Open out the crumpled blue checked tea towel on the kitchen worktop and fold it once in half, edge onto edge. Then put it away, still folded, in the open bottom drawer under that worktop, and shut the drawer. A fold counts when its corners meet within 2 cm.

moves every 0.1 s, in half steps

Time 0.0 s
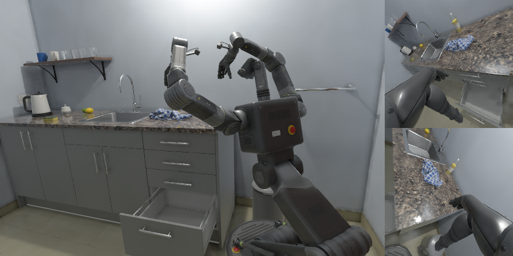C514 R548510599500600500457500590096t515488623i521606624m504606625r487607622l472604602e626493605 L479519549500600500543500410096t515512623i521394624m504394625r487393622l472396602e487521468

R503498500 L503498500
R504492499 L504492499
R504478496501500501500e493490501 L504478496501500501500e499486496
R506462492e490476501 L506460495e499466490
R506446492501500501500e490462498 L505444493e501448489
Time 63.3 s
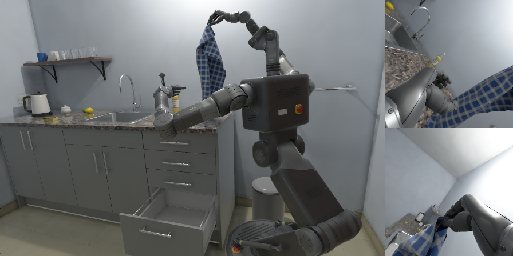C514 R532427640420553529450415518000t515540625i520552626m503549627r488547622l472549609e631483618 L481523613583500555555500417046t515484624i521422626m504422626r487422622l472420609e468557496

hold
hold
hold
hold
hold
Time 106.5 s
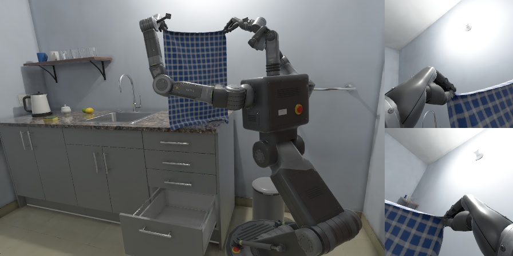C514 R558437639428545553479413545000t515541625i520553626m504548626r488547622l472549609e645496627 L464436595533537587522587455000t515459624i526452625m505452626r487453622l472451609e466513522

R518442467 L518442467
R520446466 L518444467
R521444467 L520444466501500501500
R520446466503500500500 L523444466
R521446464 L521444464
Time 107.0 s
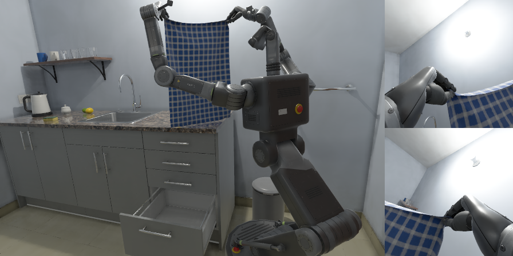C514 R561424632428544553479412544000t515541625i520553626m504548626r488547622l472549609e643486622 L468423587532536587521587456000t515459624i526452625m505452626r487453622l472451609e469503522

R521448464 L521446464503500500500
R520448466501500501500 L520448466
R517458471 L515458472
R514468479 L514466479501500501500
R509482489501500501500 L509482489
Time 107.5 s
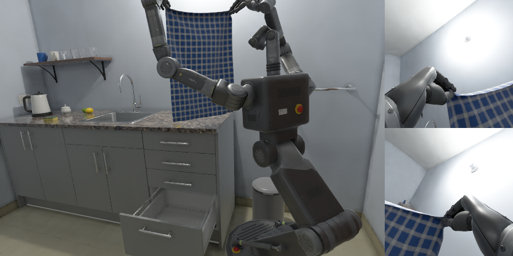C514 R565413624428543554479412543000t515541625i520553626m504548626r488547622l472549609e642479616 L471412580532535588520588457000t515459624i526452625m505452626r487453622l472451609e473493521

hold
hold
hold
hold
hold
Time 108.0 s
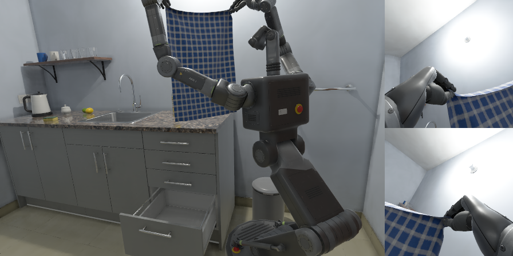C514 R565412624427542554480412542000t515541625i520553626m504548626r488547622l472549609e642478616 L472412580532535588520588457000t515459624i526452625m505452626r487453622l472451609e474492521

hold
hold
hold
hold
hold
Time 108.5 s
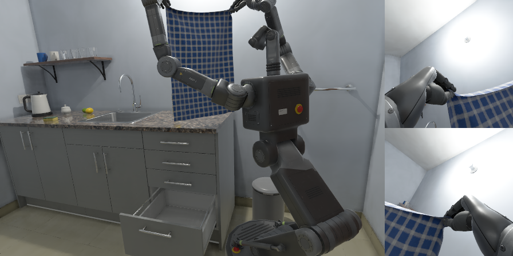C514 R565412624427542554480412542000t515541625i520553626m504548626r488547622l472549609e642478616 L472412580532535588520588458000t515459624i526452625m505452626r487453622l472451609e474493521

hold
hold
hold
hold
hold
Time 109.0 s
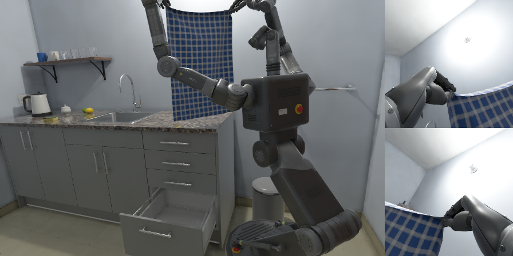C514 R565412624427542554480412542000t515541625i520553626m504548626r488547622l472549609e642478616 L472412580532535588520588458000t515459624i526452625m505452626r487453622l472451609e474493521

hold
hold
hold
hold
hold
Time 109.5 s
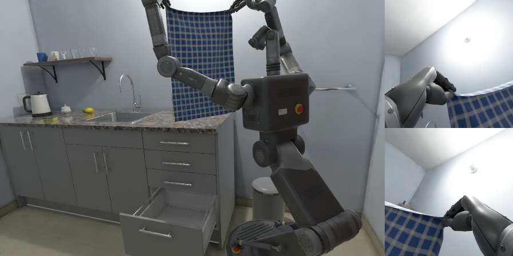C514 R565412624427542554480412542000t515541625i520553626m504548626r488547622l472549609e642478616 L472412580532535588520588458000t515459624i526452625m505452626r487453622l472451609e474493521

hold
hold
hold
hold
hold
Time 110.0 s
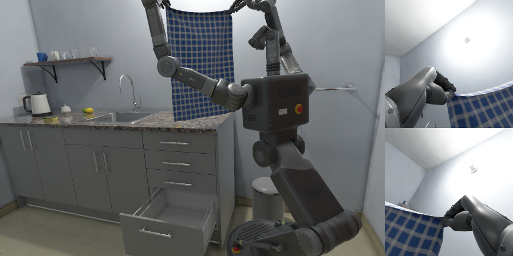C514 R565412624427542554480412542000t515541625i520553626m504548626r488547622l472549609e642478616 L472412580532535588520588458000t515459624i526452625m505452626r487453622l472451609e474493521

hold
hold
hold
hold
hold
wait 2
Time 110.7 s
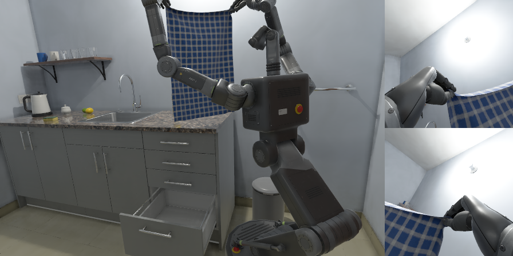C514 R565412624427542554480412542000t515541625i520553626m504548626r488547622l472549609e642478616 L472412580532535588520588458000t515459624i526452625m505452626r487453622l472451609e474493521

hold
hold
hold
hold
R503504503 L501502504
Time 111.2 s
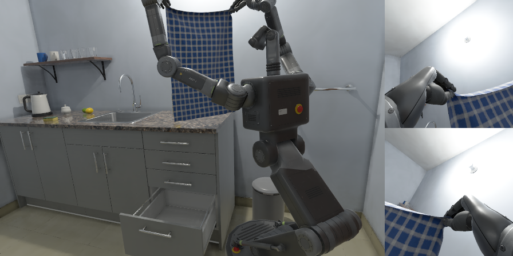C514 R565412624427542554480412542000t515541625i520553626m504548626r488547622l472549609e642478616 L472412580532535588520588458000t515459624i526452625m505452626r487453622l472451609e474493521

R500510508 L500508508
R498514513 L497512511
R498514513 L498514513
R498514513 L497514511
R498514513 L498512510
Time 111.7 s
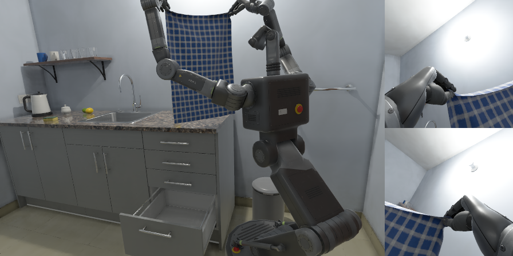C514 R564416627427542554480412542000t515541625i520553626m504548626r488547622l472549609e642481618 L470415583532535588520588458000t515459624i526452625m505452626r487453622l472451609e472496522

R499512511 L498512510
R499512511 L499512511
R499512511 L498512513
R497514511 L498512513
R498512510 L498512510
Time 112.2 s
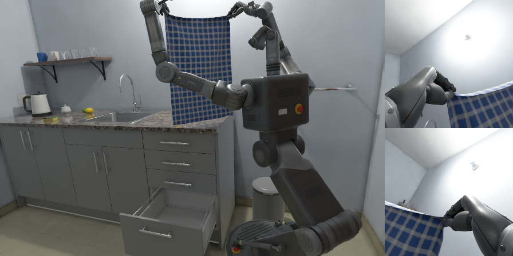C514 R562419630427542554480412542000t515541625i520553626m504548626r488547622l472549609e642484620 L469419586532535588520588457000t515459624i526452625m505452626r487453622l472451609e471499523

R499514511 L498512510
R499512511e507508505 L497512511
R495514515 L495512515e496512498
R487518533 L487520533499496501500
R478526553 L478526553500494503500
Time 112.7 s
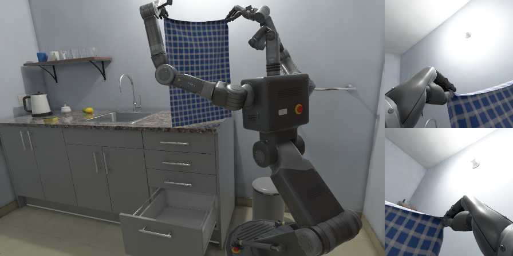C514 R560423635427542554480412542000t515541625i520553626m504548626r488547622l472549609e643487622 L466423591531535588520588458000t515459624i526452625m505452626r487453622l472451609e470502523

R470536571 L470536571498494504500
R465540581 L465538581498494504500
R465540583 L467538582497492503500
R465538581 L467538579497490503500
R467538576500500500500e482532513 L468536578496488504500
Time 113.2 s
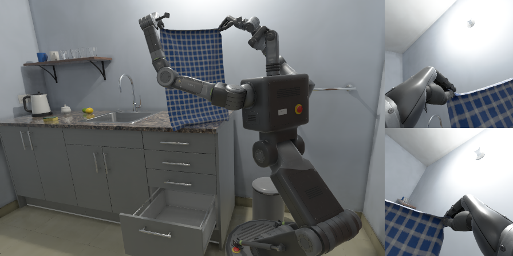C514 R550433655427543554479412542000t515541625i520553626m504548626r488547622l472549609e639496627 L457433610524538589521588457000t515459624i526452625m505452626r487453622l472451609e471506531

R467538576497500500500e484524509 L468536575494486505500
R467540576497502500500 L470538576491484505500
R467542579497502500500 L468542578491484505500
R467546576 L468542575491486505500
R468550575497500500500 L468548575491488505500
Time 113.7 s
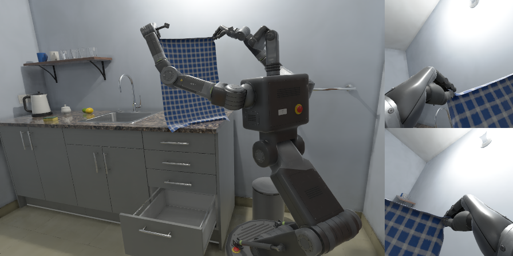C514 R541444674428545553479413544000t515541625i520553626m504548626r488547622l472549609e634503629 L448444629512545588522585453000t515459624i526452625m505452626r487453622l472451609e474506539

R470554571 L470552571493486504500
R470558568499500499500 L473556568493484504500
R473560565499500499500 L474560564493482501500
R475564561497500500500 L475562561492482500500
R475568561497500500500e480526502 L476566560492480500500e508514520
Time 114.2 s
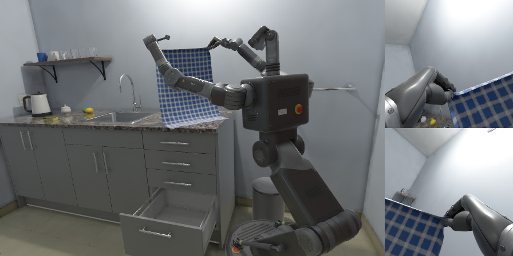C514 R533460690428547552478414546000t515541625i520553626m504548626r488547622l472549609e628510630 L440459646501551586528582451000t515459624i526452625m505452626r487453622l472451609e478508546

R476570560 L476568557493482501500
R479572554497500500500 L478572553493484501500
R479578549497500500500 L481578550493486501500i494511495
R484582545497500500500 L482582543497492503500
R487584539499502499500 L484584536
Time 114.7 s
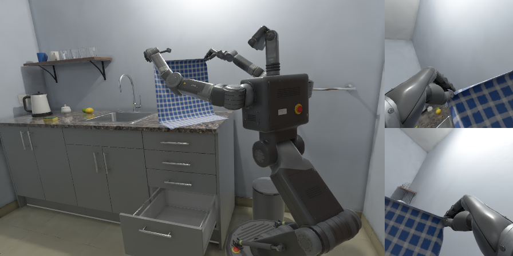C514 R528479703429548551477415548000t515541625i520553626m504548626r488547622l472549609e624517630 L434478659491555583532580450000t514458624i523451625m505452626r487453622l472451609e479514551

R489588532499502499500 L486588529500502503500
R489588526496500498500 L489588526500502503500
R493584525 L491584522501502504500
R495574521 L493576520
R498548513 L497546511500500503500
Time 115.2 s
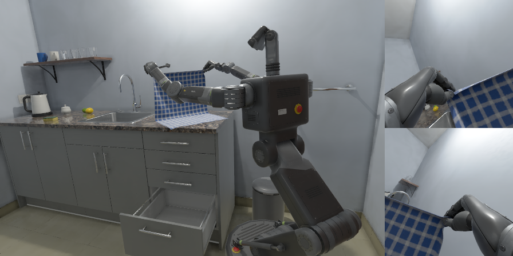C514 R524499710429550550476417550000t515541625i520553626m504548626r488547622l472549609e622528631 L431499665491555583530581450000t514458624i523451625m505452626r487453622l472451609e479526554

hold
R506498497500500500500 L504496496
hold
hold
hold
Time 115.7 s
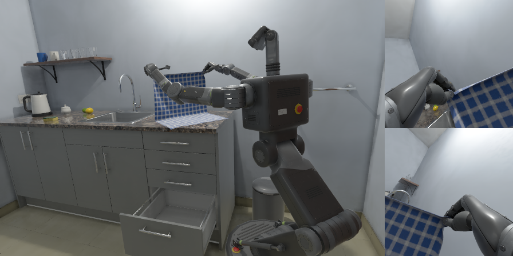C514 R524501710429550550476417550000t515541625i520553626m504548626r488547622l472549609e621529631 L431500666491555583529581450000t514458624i523451625m505452626r487453622l472451609e480527554

hold
hold
hold
hold
hold
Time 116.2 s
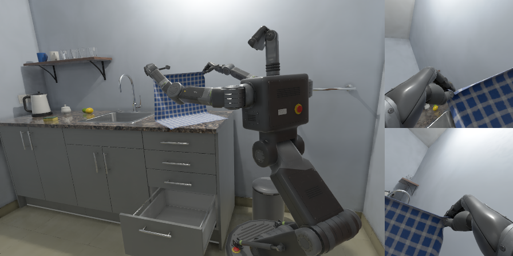C514 R524501710429550550476417550000t515541625i520553626m504548626r488547622l472549609e621529631 L431501666491555583529581449000t514458624i523451625m505452626r487453622l472451609e480527554

hold
hold
hold
hold
hold
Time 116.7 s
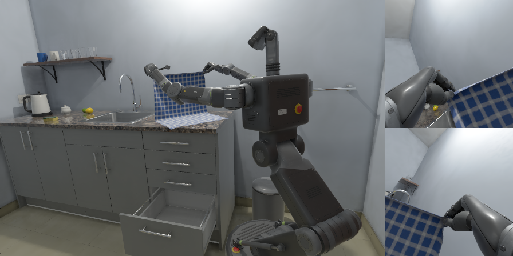C514 R524501710429550550476417550000t515541625i520553626m504548626r488547622l472549609e621529631 L431501666491555583529581449000t514458624i523451625m505452626r487453622l472451609e480527554

hold
hold
hold
hold
hold
hold
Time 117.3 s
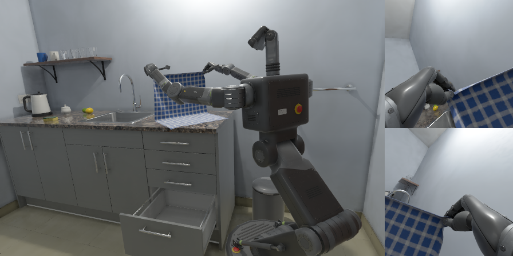C514 R524501710429550550476417550000t515541625i520553626m504548626r488547622l472549609e621529631 L431501666491555583529581449000t514458624i523451625m505452626r487453622l472451609e480527554

hold
hold
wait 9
R511514482499502499500e515518505 L512516481502508496500
R517536468497502497500 L517538465500514492500
R525558456495504494500 L521560449502520487500
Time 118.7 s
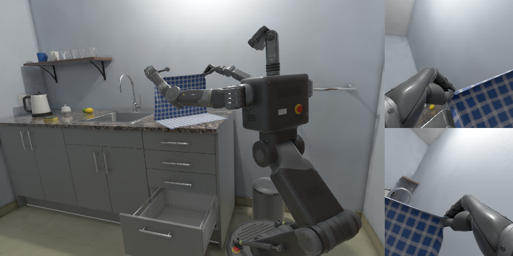C514 R526506707431552550475418551000t515541625i520553626m504548626r488547622l472549609e624533632 L432506662498555584529580448000t514458624i523451625m505452626r487453622l472451609e477532551

R525562450495504494500 L524562443503524486500e470570446
R526566449495506494500 L524568440502526485500
R526568449495504494500 L525568442502526485500
R526568446495504494500 L527568440502526485500
R528568447495504494500 L528570442504526483500
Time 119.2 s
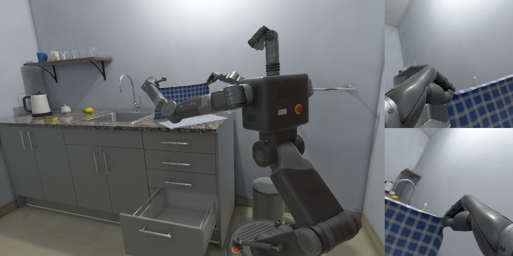C514 R531523694436558550474421556000t515541625i520553626m504548626r488547622l472549609e633551631 L438523648521552583529578444000t514458624i523451625m505452626r487453622l472451609e472549538

R524566449495504494500 L527564443502524485500
R525562453493502495500e534542490 L525562447498518486500
R523560454490498495500e537536490 L525558450495514488500
R526560454489496497500e539536489 L526558452493510490500
R525558453489494499500e535540485 L526556452495506491500
